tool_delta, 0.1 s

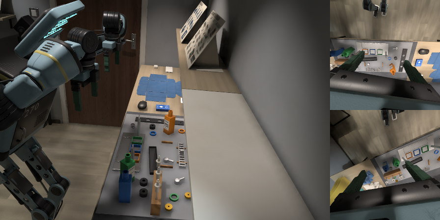R -239 419 824, 0 100 0, 21 0 98, 110. L -216 413 1193, 0 100 0, 21 0 98, 110. Base. Camera 831, 4 47 88, 100 -8 0

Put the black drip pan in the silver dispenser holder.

R498501500500500500500 L498501501500500500500 B528525500
